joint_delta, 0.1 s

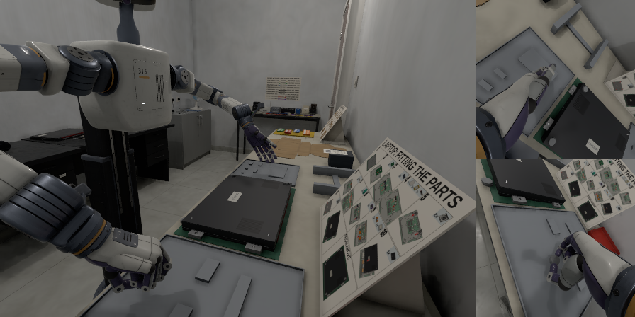R joints 53 90 -87 103 118 -26 -54, 423 -430 24, 2 2 -100, 76 65 2, 9, tips 18 30 106, 18 63 108, 7 45 62, -11 43 56, -22 42 51. L joints 6 77 -29 127 53 -43 129, 465 256 111, 30 -81 -50, -54 -58 61, 30, tips 56 -104 74, 27 -143 97, 4 -154 102, -18 -145 97, -40 -123 85. Torso joints 719. Base. Camera 688 -690 380, -31 90 -30, 94 33 3

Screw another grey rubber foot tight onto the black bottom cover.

R520487527526416468601491t500503499i501494497m500500500r500500500l500500500 L502498500499501498498499t501500500i500500500m500501501r500500500l500500500
